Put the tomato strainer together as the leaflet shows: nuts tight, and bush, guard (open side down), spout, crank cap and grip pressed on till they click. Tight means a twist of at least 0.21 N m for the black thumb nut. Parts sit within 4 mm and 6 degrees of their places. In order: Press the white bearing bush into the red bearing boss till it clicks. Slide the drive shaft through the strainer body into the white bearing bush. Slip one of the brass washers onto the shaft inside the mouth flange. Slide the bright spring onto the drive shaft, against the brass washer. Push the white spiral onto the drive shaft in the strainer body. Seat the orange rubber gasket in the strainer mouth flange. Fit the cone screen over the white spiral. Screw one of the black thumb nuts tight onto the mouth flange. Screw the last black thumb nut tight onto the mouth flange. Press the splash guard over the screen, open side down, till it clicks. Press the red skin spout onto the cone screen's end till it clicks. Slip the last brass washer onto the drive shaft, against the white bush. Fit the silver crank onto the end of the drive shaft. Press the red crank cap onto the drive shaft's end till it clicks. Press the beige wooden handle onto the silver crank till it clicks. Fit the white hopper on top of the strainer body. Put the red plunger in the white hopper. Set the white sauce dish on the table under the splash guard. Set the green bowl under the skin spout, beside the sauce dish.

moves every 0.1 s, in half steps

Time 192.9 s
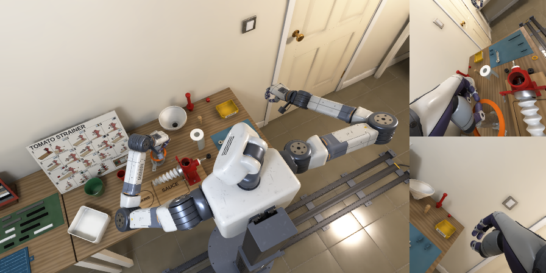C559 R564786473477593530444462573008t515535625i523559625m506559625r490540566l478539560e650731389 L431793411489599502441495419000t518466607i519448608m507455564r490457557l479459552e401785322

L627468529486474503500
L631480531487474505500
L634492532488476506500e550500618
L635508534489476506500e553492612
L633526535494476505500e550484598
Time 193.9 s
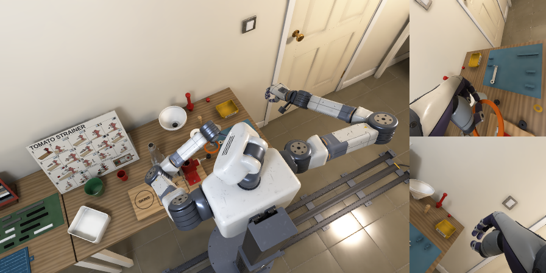C559 R564786473477593530444462574008t515535625i523559625m506559625r490540566l478539560e650731389 L493806424482597487474483405000t517466606i519448608m507455564r490457557l479459552e428786366

L598594515509490504500e558512526
L595596514510492502500e573534512
L594598512512492501500e578540503
L590602510513494503500e577538496
L584606506513494503500e581544483
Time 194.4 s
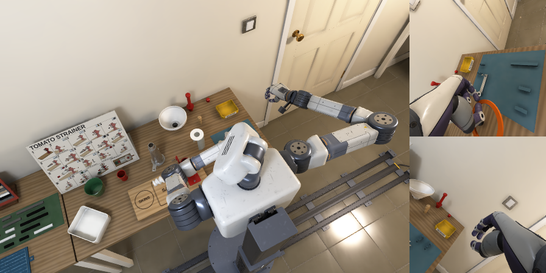C559 R564786473477593530444462574008t515535625i523559625m506559625r490540566l478539560e650731389 L516830427479598494482490402000t517466606i519448608m507455564r490457557l479459552e445792370

L577610505513496503500e580544477
L569610503510496502500e575538475
L555606503507496501500e564526480
L538596500504498500500
L519580502
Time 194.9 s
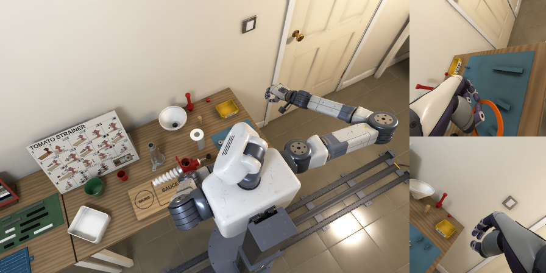C559 R564786473477593530444462574008t515535625i523559625m506559625r490540566l478539560e650731389 L530855428477597500485496401000t517466606i519448608m507455564r490457557l479459552e462799366

L503554501502500499500
L498526501
hold
hold
hold
L500508496t501494497i502509494m500500501r500500501
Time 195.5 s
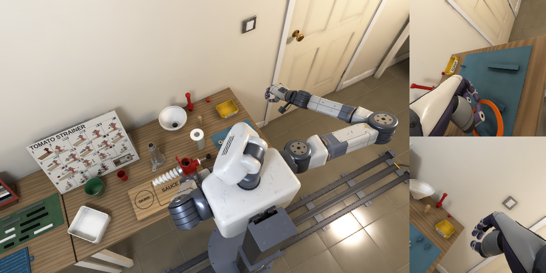C559 R564786473477593530444462573008t515535625i523559625m506559625r490540566l478539560e650731389 L530860428478598500485497401000t517466606i519448608m507455564r490457557l479459552e464801364

L503514492497502499500t501487493i503514489
L501518493t502483490i504518486r500500499
L500514496t502482489i504517486m500500499l500499499
L499512498498500501500t502480488i504519485m500500498
L500510500r500499499
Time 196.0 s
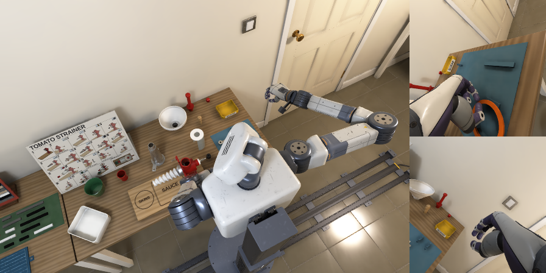C559 R564786473477593530444462573008t515535625i523559625m506559625r490540566l478539560e650731389 L530863427478598499484495401000t517466607i519448608m507455564r490458557l478458552e464802363

L500508500l500500499
L500506500t501485491i503515488
Lt500495497i501506496r500501500
Lt500501500i500499500l500500501
Lt500504500i500497500
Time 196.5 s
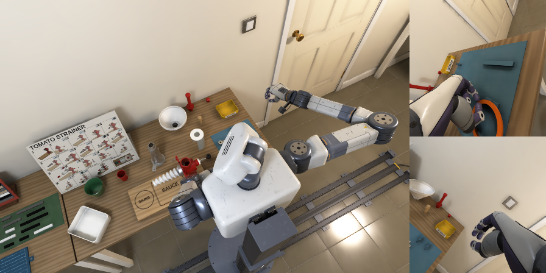C559 R564786473477593530444462573008t515535625i523559625m506559625r490540566l478539560e650731389 L530864427478597498484495401000t517466607i519448609m507455563r490458556l478458551e465802363

Lt501506502i500495500
Lt500504500i499495500m500500501r500500501
Lt500498499i499494499m500501505r500501502l500500502
Lt500495499m500500506r500502506l501502504
Lt500501499i499493499m500500506l501501503
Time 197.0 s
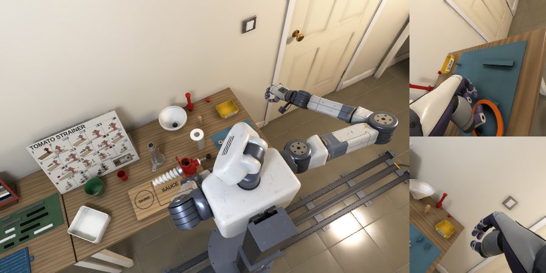C559 R564786473477593530444462573008t515535625i523559625m506559625r490540566l478539560e650731389 L530865427478597498484495401005t517468607i518440608m507456567r490459559l478459554e465802363

Li499495500m500500506l501503504
Lr500500502l501501504
Lr500500502l501501503
L500498500t500501500i500499500m500500501r500500502l500500502
L500488500i500499500r500500502
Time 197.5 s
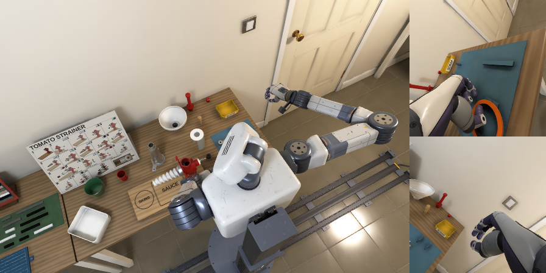C559 R564786473477593530444462573008t515535625i523559625m506559625r490540566l478539560e650731389 L530864427478597498484495401011t517471606i517435608m507456573r490460564l479461559e465802363

L498474501
L498458501e488492511
L500452500e487490514
L500466500
L500486500
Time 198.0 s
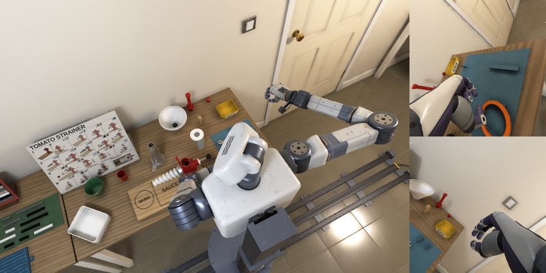C559 R564786473477593530444462573008t515535625i523559625m506559625r490540566l478539560e650731389 L530856427478598499484495401011t517472606i518434608m507456574r490460566l478461560e462800365

hold
hold
hold
Lt500501501i499498502
Lt501507509i498491511
Lt502518517i497476517
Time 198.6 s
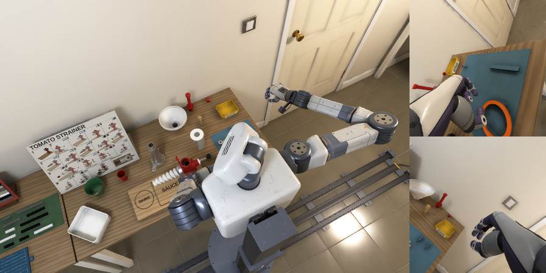C559 R564786473477593530444462573008t515535625i523559625m506559625r490540566l478539560e650731389 L530856427478597498484495401019t518476612i516427616m507456574r490460566l478461560e463800365

Lt501529516i499469513
Lt499529508i500475505
Lt498521501
Lt497510498i500494498
Lt497505499
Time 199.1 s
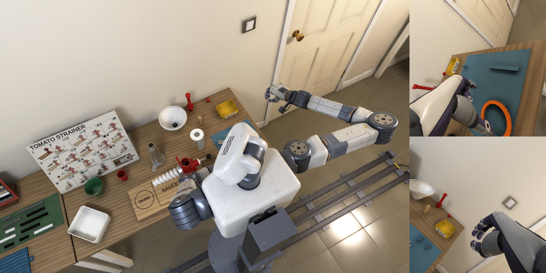C559 R564786473477593530444462573008t515535625i523559625m506559625r490540566l478539560e650731389 L530856427478597499484495401068t516510624i515398625m507456574r490460566l478461560e463800365

Lt498503499
hold
hold
L492490493500498478500t500498500i500497499
L481482485500496453500t500497501i500498499
L473478478499492437500
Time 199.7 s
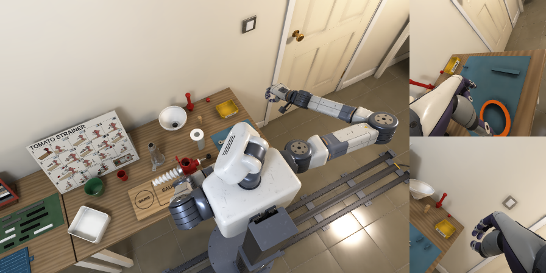C559 R564786473477593530444462573008t515535625i523559625m506559625r490540566l478539560e650731389 L529854425497600498485498401068t515511623i515399625m507456574r490460566l478461560e456802361

L476482474499490433500t500498501i500499500e411522429
L485488472499484433500e429522420
L493496470497478434500t500498501i500499500
L497506472496478435500t500493502i500505502r500500499l500500499
L492514480499480437500t500499500i500501500r500500501l501500500
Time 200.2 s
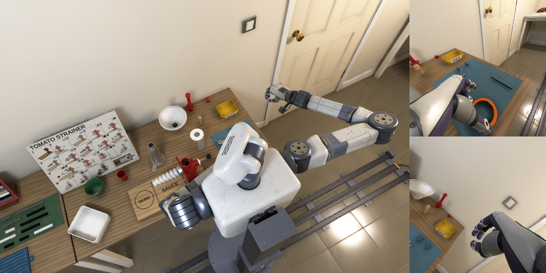C559 R564786473477593530444462573008t515535625i523559625m506559625r490540566l478539560e650731389 L528852419551586500500500400062t515506625i515402626m507456574r490460565l478461559e441808342

L488524486501484445500r500500501
L486530489502488456500r500500501
L491524496501494475500t500501500
hold
L503500501501500497500
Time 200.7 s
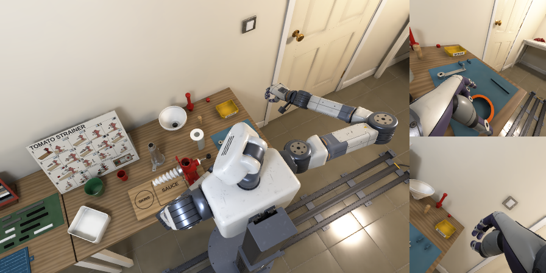C559 R564786473477593530444462573008t515535625i523559625m506559625r490540566l478539560e650731389 L527856417571571505507500400065t515508624i515399625m507456574r490460566l479461560e438810331

hold
hold
hold
L499512503
L500524504499500503500
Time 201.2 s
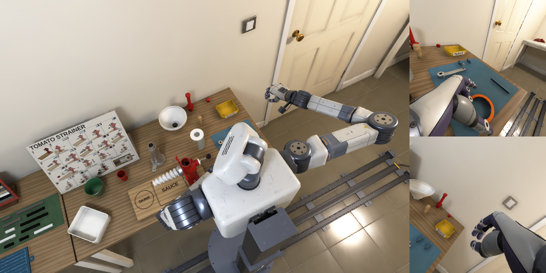C559 R564786473477593530444462573008t515535625i523559625m506559625r490540566l478539560e650731389 L526857417571570505507500400065t515507624i515399625m507456574r490460566l479461560e438810331

L499530503
L500528500
L499522498
L499514498
L500508500
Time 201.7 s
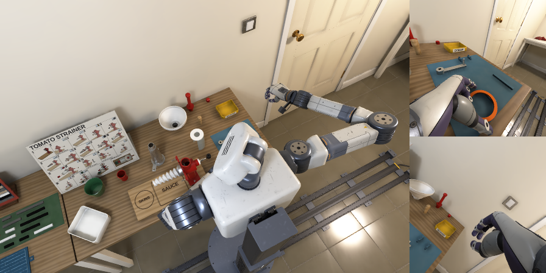C559 R564786473477593530444462573008t515535625i523559625m506559625r490540566l478539560e650731389 L526862418570571505507500400065t515507624i515399625m507456574r490460566l479461560e440811331

hold
hold
hold
Lt500489500i500513500
hold
Lt500491500i500510500
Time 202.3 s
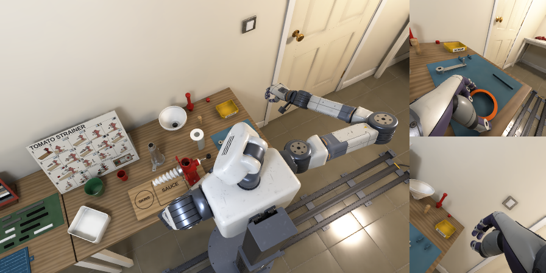C559 R564786473477593530444462573008t515535625i523559625m506559625r490540566l478539560e650731389 L526863418570571505507500400052t515500625i515409625m507456574r490460566l479461560e440811331

Lt500502500i500501500
Lt500497501i500505501m500500499r500500498l500500499
Lt500493501i500508501m500500497r500500497l500500497
Lt500492501
Lt501491500i501507500m500500497r500500497l501500497
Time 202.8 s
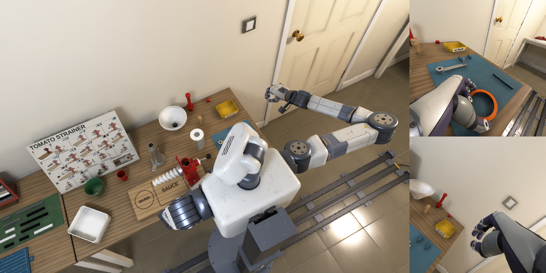C559 R564786473477593530444462573008t515535625i523559625m506559625r490540566l478539560e650731389 L526863418570571505507500400052t515500625i515411626m507456571r490460564l479461557e440811331

Lm500500497r500500497l501499497
Lm500500497r500500497
Lt499493501i500508501m500500497r500500497l500500498
L500496500m500500497r500500497l500500498
L498472501
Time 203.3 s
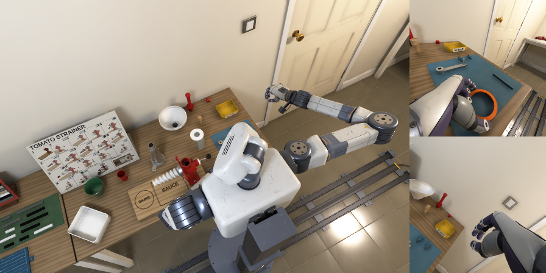C559 R564786473477593530444462573008t515535625i523559625m506559625r490540566l478539560e650731389 L526862418570571505507500400052t515500625i515411626m507456567r491460559l479461553e440811331

L495442503499496498500t501492501m500500497r499499498l500499498e483494498
L485408506495484498500e485498485
L470386507490472498500
L453370504485462497500m500499499r500499499l500499499
L437370501481456494500
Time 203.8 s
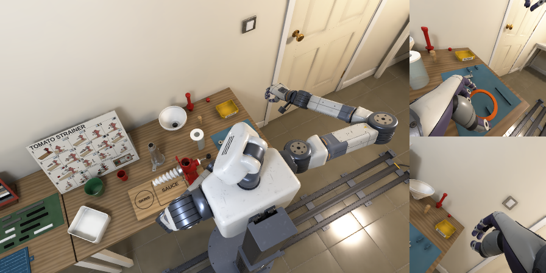C559 R564786473477593530444462573008t515535625i523559625m506559625r490540566l478539560e650731389 L521840419570571512523494403052t515500625i515411626m507456564r490459557l479459551e438811327

L420376494477456490500e489498483
L406388488476460483500r500498499l500499500e469490489
L390398483477466478500e447480485
L383410475478472475500
L377420467479478473500
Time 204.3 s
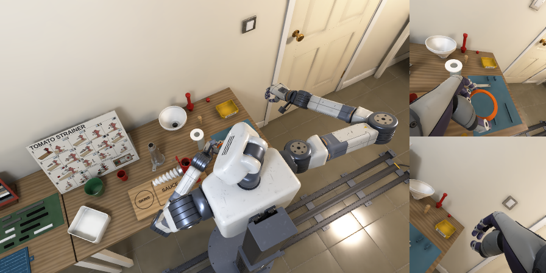C559 R564786473477593530444462573008t515535625i523559625m506559625r490540566l478539560e650731389 L498813416574564522550471418052t515500625i515411626m507455563r490457556l478458551e430808322

L374428461480480470500
L372436460481482467500
L369436460481482467500
L367442456482484464500
L369450455483482464500
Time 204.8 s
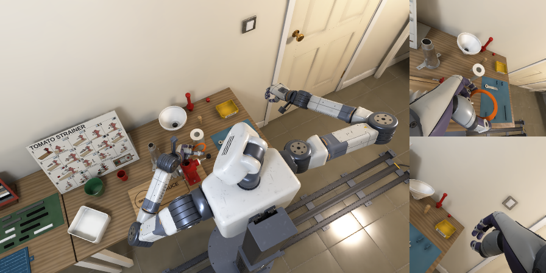C559 R564786473477593530444462573008t515535625i523559625m506559625r490540566l478539560e650731389 L467796407585546526550445433052t515500625i515411626m507455563r490457556l478458551e411795306

L365460453485480463500
L362466450486478460500
L362476447488476459500
L364488446489472456500e513464412
L369510437490466454500e542496415
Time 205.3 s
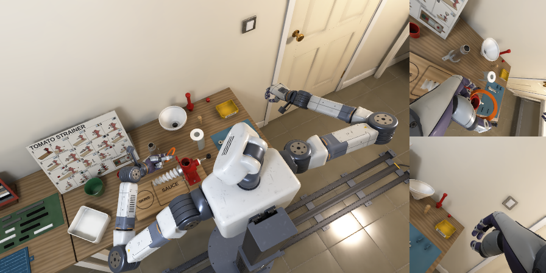C559 R564786473477593530444462573008t515535625i523559625m506559625r490540566l478539560e650731389 L433788395590520540540423450052t515500625i515411626m507455563r490457556l478458551e404779282

L373536428491458453500e567520420
L389568424493450452500
L408594426494444454500
L432620429495440455500
L454632436496440462500
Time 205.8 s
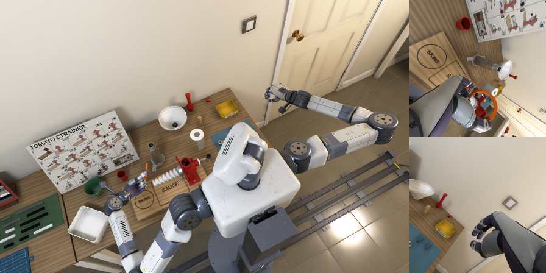C559 R564786473477593530444462573008t515535625i523559625m506559625r490540566l478539560e650731389 L406803379567491573523408468052t515500625i515411626m507455563r490457556l478458551e425787265

L477632447496444466500
L495614464497452472500
L519582485496466479500t499492501i501507500
L536548504498480488500
L530520509
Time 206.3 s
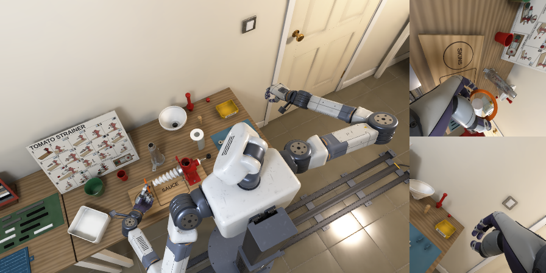C559 R564786473477593530444462573008t515535625i523559625m506559625r490540566l478539560e650731389 L405827372535482592512404476052t515500625i515411626m507455563r490457556l478458551e446795261

L514508506499496498500
hold
hold
hold
L513504507503502494500t502492500
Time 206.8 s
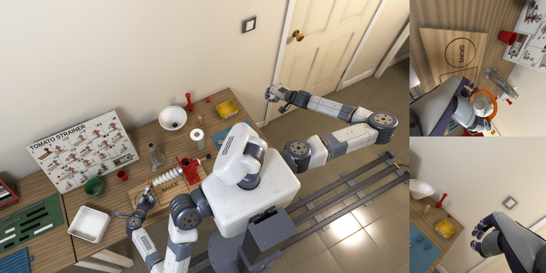C559 R564786473477593530444462573008t515535625i523559625m506559625r490540566l478539560e650731389 L407828373533482593512403477052t514500625i515410626m507455563r490457556l478458551e448796261

L527508518507502487500
L549508529505502488500
L566504536
L582502541
L587500543
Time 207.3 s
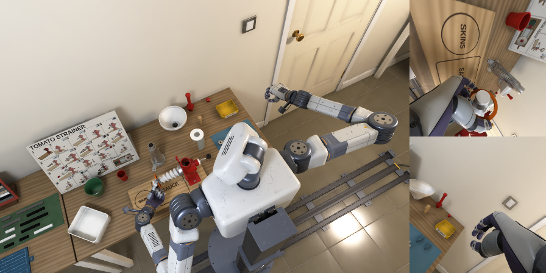C559 R564786473477593530444462573008t515535625i523559625m506559625r490540566l478539560e650731389 L419830379533477592505404474052t516500625i515410626m507455563r490457556l478458551e453798263

L586498544
L577498541
L565498534
L551498525
L535498516
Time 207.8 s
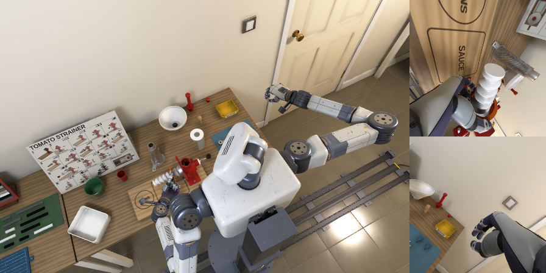C559 R564786473477593530444462573008t515535625i523559625m506559625r490540566l478539560e650731389 L437829388533477592506404474052t516500625i515410626m507455563r490457556l478458551e460801265

L522498509
L511500503
hold
Lt499492501
hold
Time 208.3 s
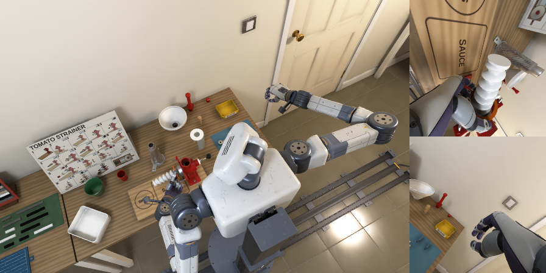C559 R564786473477593530444462573008t515535625i523559625m506559625r490540566l478539560e650731389 L440829390533477592506404474052t516500625i515410626m507455563r490457556l478458551e461801265

hold
L501500502
L505498502
L509498504501498502500
L512498505
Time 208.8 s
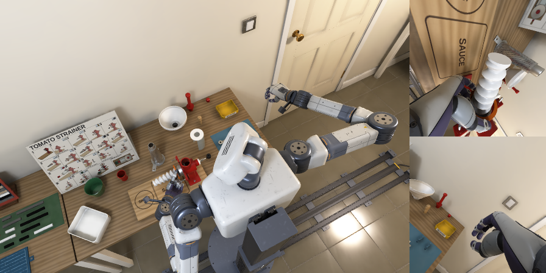C559 R564786473477593530444462573008t515535625i523559625m506559625r490540566l478539560e650731389 L441829390532477592506404474052t515500625i515410626m507455563r490457556l478458551e462801265

L512500505
L511500503
L508500503
L506500503t502492501i500507500
L508500503
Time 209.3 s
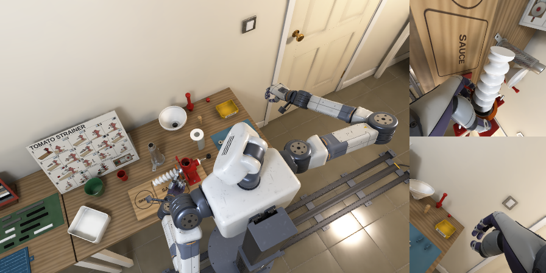C559 R564786473477593530444462573008t515535625i523559625m506559625r490540566l478539560e650731389 L443829391532477592507404474052t515500625i515410625m507455563r490457556l478458551e463802265

L509500504
L512500505
L512500505t499492501
L512500505
L512500505
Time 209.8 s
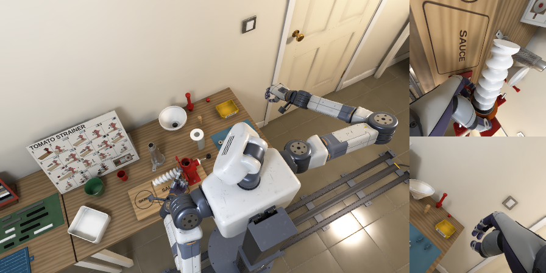C559 R564786473477593530444462573008t515535625i523559625m506559625r490540566l478539560e650731389 L445829392532477592507404474051t516499625i515410625m507455563r490457556l478458551e465802266

L509500504
hold
hold
Lt500495500i500506500
Lt500498500i500502500
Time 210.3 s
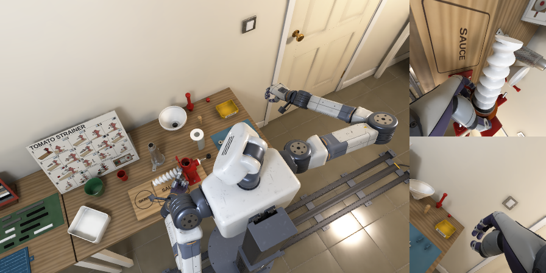C559 R564786473477593530444462573008t515535625i523559625m506559625r490540566l478539560e650731389 L446829392532477592507404474052t516499625i515409625m507455563r490457556l478458551e466803266

L500500500t500501500i500499500
Lt500503500i500497500
Lt500504500i500495500
Lt499509499i500491500m500501505r500502504l501502503
Lt499506499i500492500m500502507r500501504l500501503
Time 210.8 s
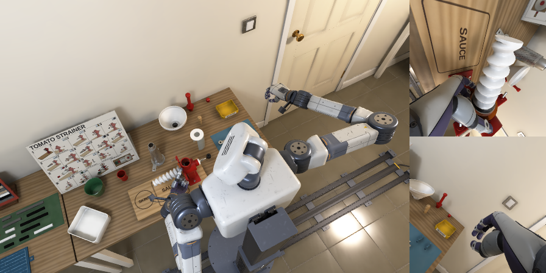C559 R564786473477593530444462573008t515535625i523559625m506559625r490540566l478539560e650731389 L447829392532477592506404474064t515507625i515400625m507456566r490458558l478459553e466803266

Lm500502507r500502507l501502505
Lm500500506l500501503
Lr500500503
Lr500500502l500500502
Lm499499503r500500502
L496500497
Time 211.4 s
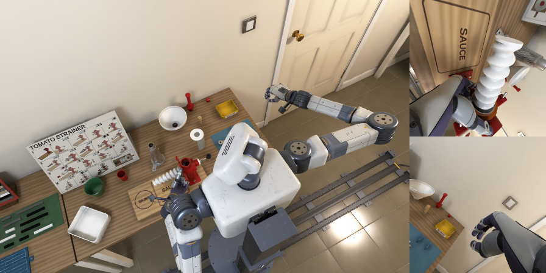C559 R564786473477593530444462573008t515535625i523559625m506559625r490540566l478539560e650731389 L446829392532477592507404474066t515508624i515398625m506457573r490459565l478460558e466803266

L486504478r500500501l500500502
L473506448m500500502r500500501
L461504412501504506500m500501500
L457488391505508513500t500501500i500499500m500500499e496440432
L465448397514518527500l501501500e505438435
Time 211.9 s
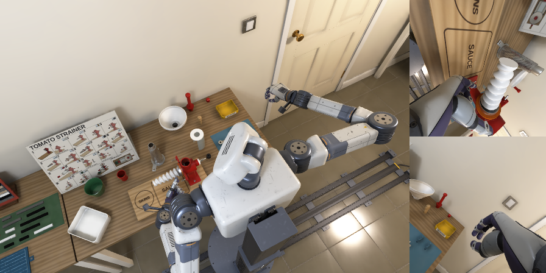C559 R564786473477593530444462573008t515535625i523559625m506559625r490540566l478539560e650731389 L440829378535478591510404473066t515509624i515398625m506457575r490460566l478460559e463794256

L478406414520526539500t500501500e506440443
L495376442527534552500
L504366464529538557500
L510372488530540559500
L510386506532538558500t500501500i500498499
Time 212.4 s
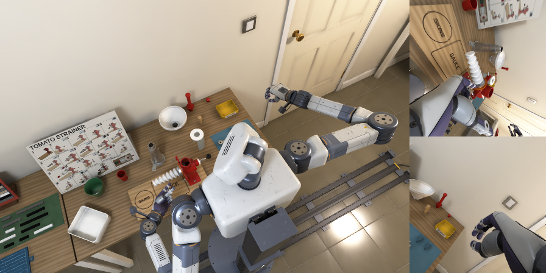C559 R564786473477593530444462573008t515535625i523559625m506559625r490540566l478539560e650731389 L439802363567483573536422449067t515509624i515398625m506456574r490460566l479461559e461782246

L510408524532538558500
L511426539532538558500
L510442554532540558500
L509458565532538558500
L507472575532538558500
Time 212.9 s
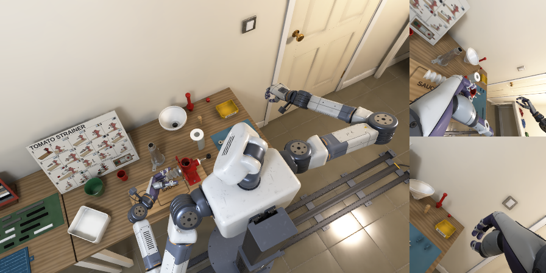C559 R564786473477593530444462573008t515535625i523559625m506559625r490540566l478539560e650731389 L443785372589506544543460419067t515510624i515401626m506456574r490460566l479461559e443789255

L506484582532538558500i500495499
L503494589531538556500
L503500593531538556500
L500508597531540556500t500501500
L499514598533542555500i500499500
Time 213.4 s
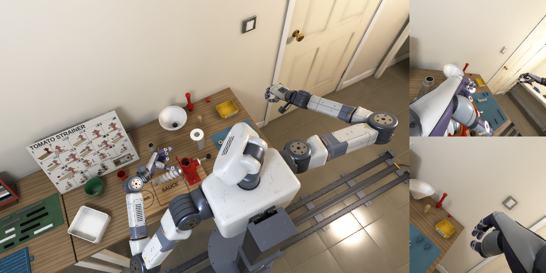C559 R564786473477593530444462574008t515535625i523559625m506559625r490540566l478539560e650731389 L444785392589542520521502402069t515511624i515396624m506456574r490460566l479461559e418794282

L495520599532544553500
L491524597531544551500
L487528597530546550500t500501500
L485532593531548547500i500499500
L479532585530552545500
